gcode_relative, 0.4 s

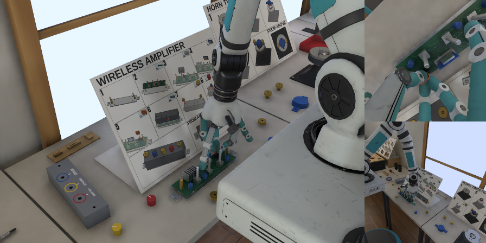R 405 -109 842, 0 11 -99, 100 -4 -1, 2, tips 0 -8 146, 89 -29 145, 6 7 146, -6 7 147, -98 -32 141. Base. Camera -80 549 1505, 55 -60 -58, -73 -68 0

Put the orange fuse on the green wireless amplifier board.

G91 G1 X-0.1 Y-0.3 Z-2.0 A0.0 B0.0 C0.0 S0.0
